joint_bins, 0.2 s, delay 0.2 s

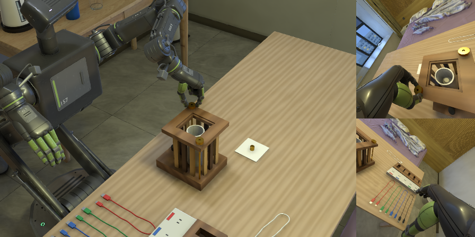R joints 7 116 31 116 -71 79 -143, 368 -327 306, 0 0 -100, 100 0 0, 96, tips 15 -12 123, 21 106 124, 4 106 125, -13 107 122, -28 104 102. L joints 127 30 -108 99 85 -93 100, 510 148 217, 0 -1 -100, -82 -58 1, 10, tips 16 -29 124, 16 -63 126, 6 -45 62, -10 -42 56, -22 -42 51. Torso joints 253. Base. Camera 1194 -809 1128, -47 61 -64, 80 59 -3

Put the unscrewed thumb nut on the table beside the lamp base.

128 128 128 128 128 128 128 255 128 128 128 128 128 128 128 128 128 128 128 128 128 128 128 128 127 128 128 128 127 129 0 128 128 128 128 128 128 128 128 128 128 128 128 128 128 128 128 128 128 128
